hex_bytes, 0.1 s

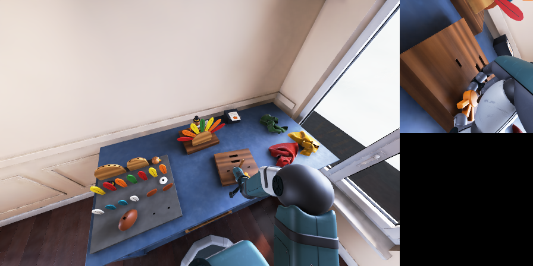R 239 821 324, 26 96 13, -19 -8 98, 23, tips 15 18 106, 17 70 107, 6 44 65. Base. Head 70 50. Camera 855, 0 77 64, 100 0 0

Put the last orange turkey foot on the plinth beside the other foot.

7FF7FB810800800800E9B80C8127FB8067F47F8800800800800800800800800
